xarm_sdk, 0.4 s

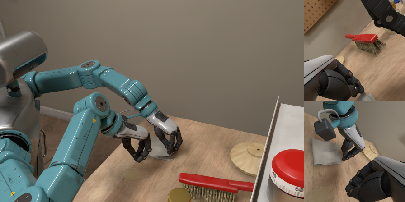R 470 -281 91, 0 0 -100, 100 0 0, 0, tips 14 47 123, 22 51 125, 6 51 124. L 597 -223 38, 11 -12 -99, -67 73 -16, 0, tips 13 -52 121, 22 -45 124, 3 -50 125. Camera 330 -939 642, 25 84 -48, 95 -31 -5
right.set_servo_cartesian([470.2, -280.7, 91.1, -180.0, 0.3, 90.2])
right.set_gripper_position(0)
right.move_thumb(14.2, 47.2, 123.0)
right.move_index(21.8, 51.0, 125.0)
right.move_middle(5.8, 51.0, 124.1)
left.set_servo_cartesian([597.0, -223.3, 38.0, -170.6, -0.1, -137.4])
left.set_gripper_position(0)
left.move_thumb(13.0, -51.6, 121.4)
left.move_index(21.8, -45.1, 123.6)
left.move_middle(2.7, -50.5, 125.4)

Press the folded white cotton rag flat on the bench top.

right.set_servo_cartesian([470.3, -280.6, 91.2, -180.0, 0.3, 90.2])
right.set_gripper_position(1)
right.move_thumb(19.8, 79.1, 104.2)
right.move_index(19.2, 28.3, 113.2)
right.move_middle(5.2, 41.1, 118.7)
left.set_servo_cartesian([595.7, -222.0, 27.3, -170.5, 0.0, -137.3])
left.move_thumb(17.4, -66.0, 114.7)
left.move_index(19.8, -35.3, 119.1)
left.move_middle(5.1, -42.4, 121.8)
